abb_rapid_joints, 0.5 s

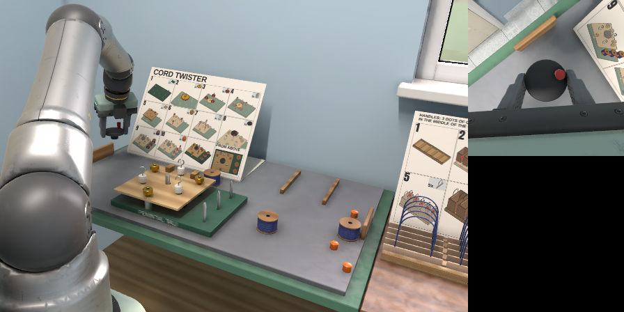R joints -37 56 -9 59 22 49 -37, 649 435 127, 18 30 -94, 85 -52 0, 56. Torso joints 479. Base. Camera -250 -387 539, 84 40 -38, 44 -89 5
MoveAbsJ [-37.3,56.2,-9.1,58.6,21.6,49.0,-37.1], vmax, fine, tool0;
g_MoveTo 56.0;
Set_torso [479.3];
Set_base [0.0,0.0,0.0];

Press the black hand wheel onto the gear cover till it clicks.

MoveAbsJ [-49.4,41.9,-27.2,90.8,23.3,32.9,-2.4], vmax, fine, tool0;
g_MoveTo 46.0;
Set_torso [480.6];
Set_base [-0.1,0.0,0.0];
